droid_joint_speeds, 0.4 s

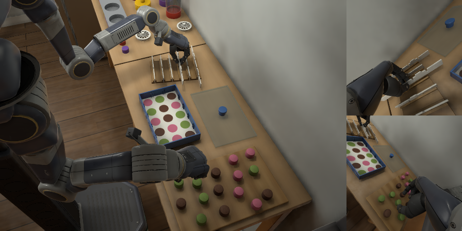R joints -4 2 33 123 28 -98 -42, 378 -260 163, 0 0 -100, 92 39 0, 18, tips 15 24 124, 15 70 125, 6 43 74, -10 40 66, -21 39 60. L joints 13 16 6 83 17 -67 -31, 532 284 53, 0 -1 -100, -99 17 0, 1, tips 15 -39 124, 23 -55 125, 6 -56 125, -10 -40 64, -21 -39 58. Torso joints 726. Base. Camera 249 -578 852, 18 59 -79, 96 -29 0

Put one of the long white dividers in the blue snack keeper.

[0.00, 0.00, 0.00, 0.00, 0.00, 0.00, 0.00, 0.81, 0.000, 0.000, 0.000, 0.000, 0.000, 0.000, 0.000, 0.000, 0.000, 0.000, 0.000, 0.000, 0.000, 0.000, 0.000, -0.25, -0.15, -0.12, 0.54, -0.29, -0.25, 0.60, 1.00, 0.000, 0.000, 0.000, 0.000, 0.000, 0.000, 0.000, 0.002, -0.002, 0.000, 0.000, 0.000, 0.000, 0.000, 0.000, 0.000, 0.000, 0.000, 0.000]
